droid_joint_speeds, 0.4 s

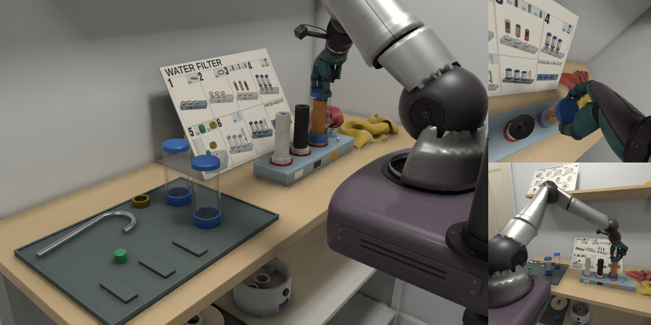R joints 3 47 -60 96 77 37 -54, 482 -383 184, -1 2 -100, 72 -69 -2, 49, tips 14 15 124, 25 78 125, 6 79 125, -10 42 57, -22 41 52. Torso joints 755. Base. Camera -124 648 484, 60 -70 -39, -76 -65 0

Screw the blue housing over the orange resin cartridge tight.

[-0.29, 0.39, -0.43, -0.08, -0.35, 0.16, 1.23, 0.65, 0.003, 0.000, 0.002, 0.000, 0.000, 0.000, 0.000, 0.000, 0.000, -0.002, 0.004, -0.003, 0.000, 0.000, 0.000, -0.002, 0.000, 0.000, 0.000]
